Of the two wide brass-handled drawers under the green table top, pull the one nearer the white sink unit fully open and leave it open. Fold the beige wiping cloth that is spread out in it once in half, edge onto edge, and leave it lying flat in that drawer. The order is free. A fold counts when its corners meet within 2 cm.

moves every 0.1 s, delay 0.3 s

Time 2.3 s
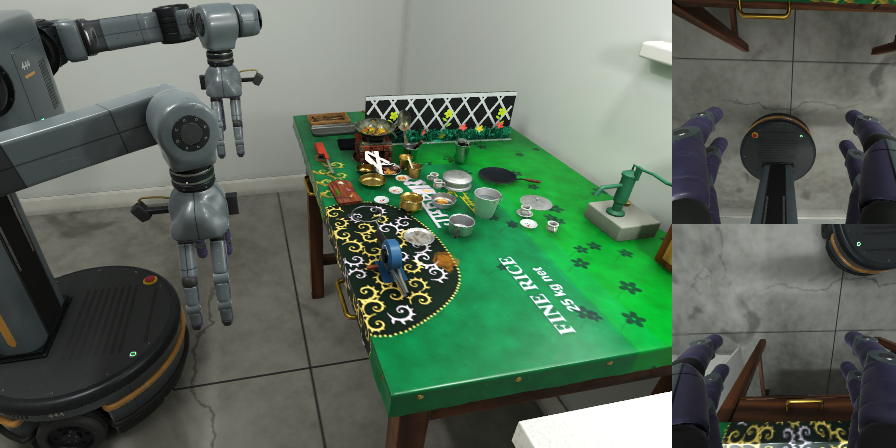C534 R450623389500600500481500598151t522413676i522587676m478587676r478413676e347572356 L434612514500600500519500402151t522588676i522412676m478412676r478588676e382560605

hold
L500499500
L500497500
Re499496500 L500495500e500495500
Re499492500 L500493500e500492500
Re499490500 L500491500e500490500
Re499490500 L499489500e500489500
R500501500e498488500 L500486500e500486500
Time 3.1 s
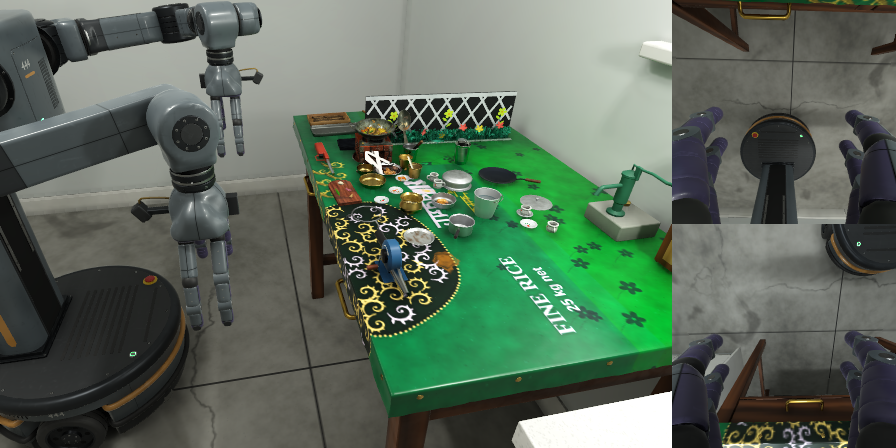C534 R450623389500600500481500598151t522413676i522587676m478587676r478413676e347571356 L435610514500600500519500402151t522588676i522412676m478412676r478588676e382559605

Re498486500 L500485500e499484500
Re498485500 L500483500e500483500
Re499484500 L500482501e500482500
Re499481500 L500480500e500480500
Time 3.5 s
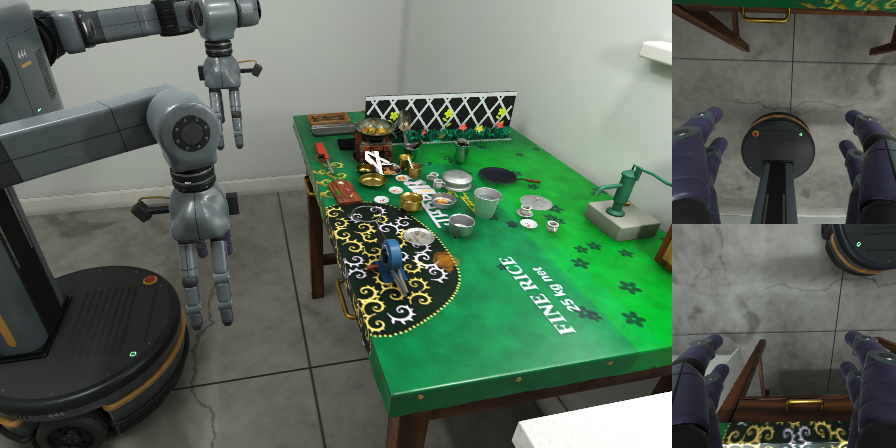C534 R450624389500600500481500598151t522413676i522587676m478587676r478413676e347566356 L435605514500600500519500402151t522588676i522412676m478412676r478588676e382554605

Re499480500 L499480500e500480500
Re499479500 L500478500e500479500
Re500478500 L500478501e500478500
Re500477500 L500478500e500478500
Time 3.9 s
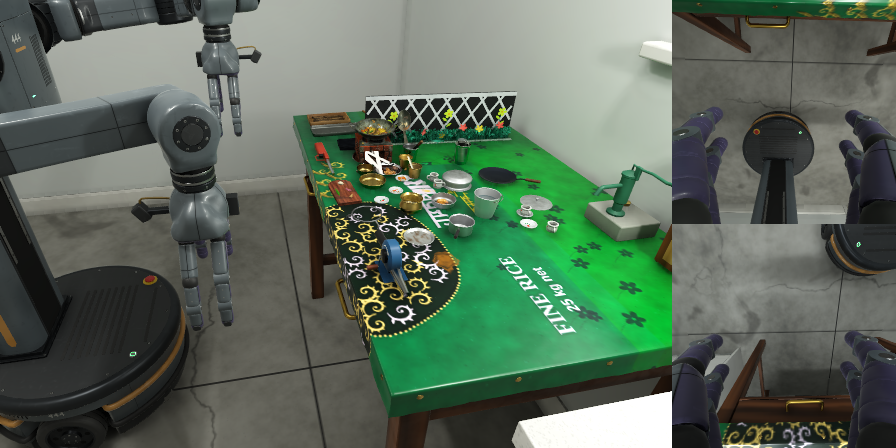C534 R450624389500600500481500598151t522413676i522587676m478587676r478413676e346559356 L435598514500600500519500402151t522588676i522412676m478412676r478588676e382546605

Re501477500 L500478500e500478500
Re501478500 L500478500e500478500
Re502478500 L500479500e500479500
Re502479500 L500480500e500480500
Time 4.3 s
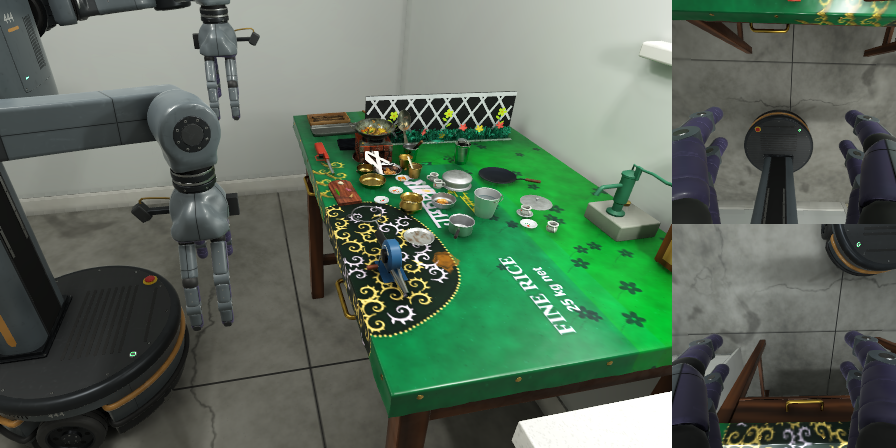C534 R450624389500600500481500598151t522413676i522587676m478587676r478413676e347549356 L435588514500600500519500402151t522588676i522412676m478412676r478588676e382536605

Re502481500 L500480500e500481500
Re502482501 L500481500e500482500
Re503479501 L499483500e500482500
Re504480501 L499485500e500484501
